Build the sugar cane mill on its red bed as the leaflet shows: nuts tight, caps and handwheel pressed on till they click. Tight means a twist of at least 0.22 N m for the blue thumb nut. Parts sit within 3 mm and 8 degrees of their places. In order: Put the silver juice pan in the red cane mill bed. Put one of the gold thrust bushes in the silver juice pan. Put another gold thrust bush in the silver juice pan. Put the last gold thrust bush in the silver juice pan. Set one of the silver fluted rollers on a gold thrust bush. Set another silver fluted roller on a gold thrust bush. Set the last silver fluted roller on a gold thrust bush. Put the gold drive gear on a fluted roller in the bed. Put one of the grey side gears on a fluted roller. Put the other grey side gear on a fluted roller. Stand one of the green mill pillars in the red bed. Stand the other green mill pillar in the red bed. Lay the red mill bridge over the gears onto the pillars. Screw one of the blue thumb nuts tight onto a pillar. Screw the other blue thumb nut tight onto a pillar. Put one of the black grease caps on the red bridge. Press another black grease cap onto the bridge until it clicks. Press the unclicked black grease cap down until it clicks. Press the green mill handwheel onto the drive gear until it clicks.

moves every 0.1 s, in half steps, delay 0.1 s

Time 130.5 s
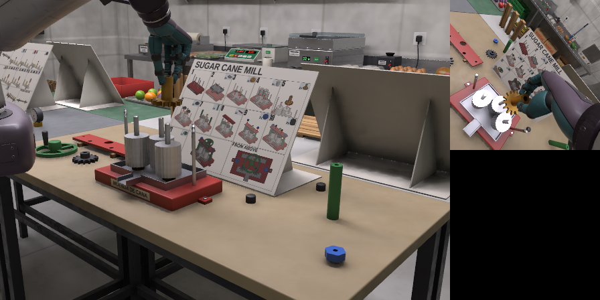C517 R468539511500600500539500592017t516530624i524561625m506564626r490542556l478542551e472482397

R490530502t500516495m500489495r500501499
hold
hold
R498498498
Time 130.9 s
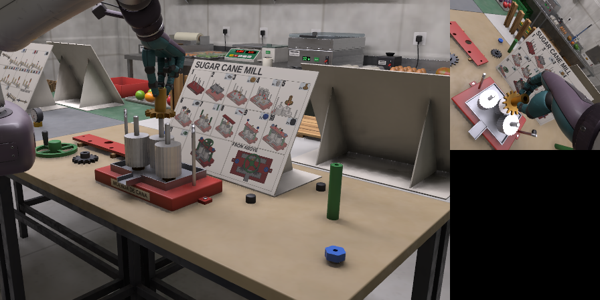C517 R466545512500600500538500592017t516530624i524561625m507564626r490543556l478542551e473483398

hold
hold
R496498500500500494500
R496498502500500488500
R494502502
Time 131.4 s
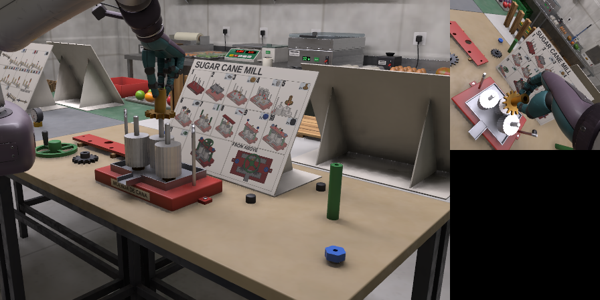C517 R466545512501600500539500592017t516530624i524561625m507564626r490543556l478542551e473482399

R496506500
R498510498498500498500
R498512498
R498520498
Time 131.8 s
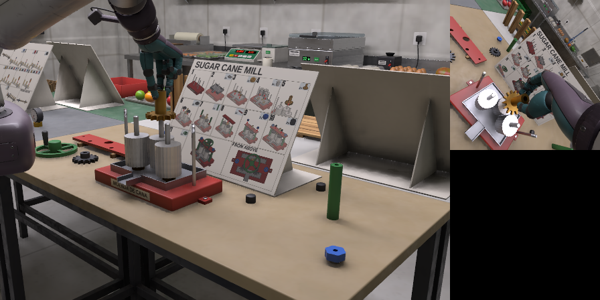C517 R466546512505600499539499592017t516530624i524561625m507564626r490543556l478542551e473481400

R498530500
R498538498e512522506
R498542500
R498536498
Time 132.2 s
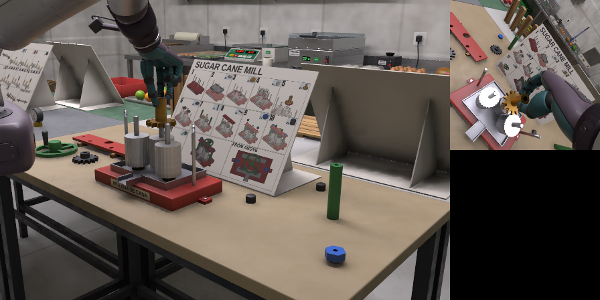C517 R466552512505600499538499592017t516530624i524561625m507564626r490543556l478542551e475484401

R498530498t500512496i499496499m499492496
R498518498t500504499i500499500m500497499
R498510498t500499500i500501500m500501500
R498502500t500497500i500503500m500503500
